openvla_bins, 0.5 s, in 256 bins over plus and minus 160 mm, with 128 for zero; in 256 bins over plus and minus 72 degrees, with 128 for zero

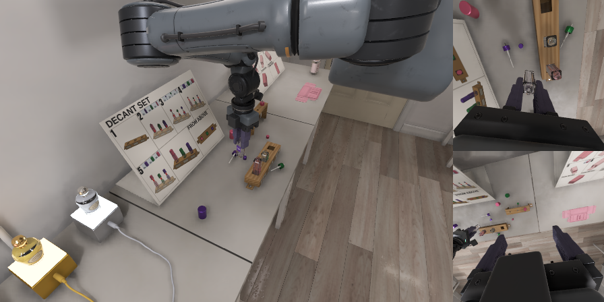R 145 -519 912, 0 77 64, 46 -56 68, 94. L 48 -30 830, 0 77 64, 67 48 -57, 24. Camera 1440, 0 -77 -64

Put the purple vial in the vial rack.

128 128 128 128 128 128 255 143 117 141 128 102 106 51
